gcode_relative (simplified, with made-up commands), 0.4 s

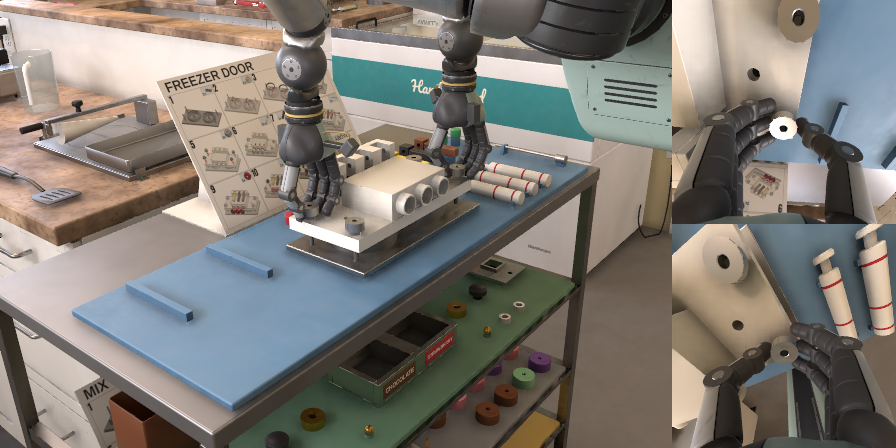R 446 -151 93, 0 0 -100, -41 -91 0, 24, tips 0 -21 144, 23 16 146, 0 20 147, -23 16 146. L 542 140 94, 0 0 -100, -4 100 0, 24, tips 0 21 145, 23 -18 146, 0 -21 147, -23 -17 146. Base. Camera -231 930 566, 61 -67 -42, -75 -66 -4

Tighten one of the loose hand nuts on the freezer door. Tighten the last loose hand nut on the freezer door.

T1 G91 G1 X0.1 Y-0.6 Z-0.9 A-0.1 B0.1 C-51.5 S8.8
T2 G91 G1 X0.1 Y-0.2 Z0.0 A0.0 B0.1 C-51.7 S8.8
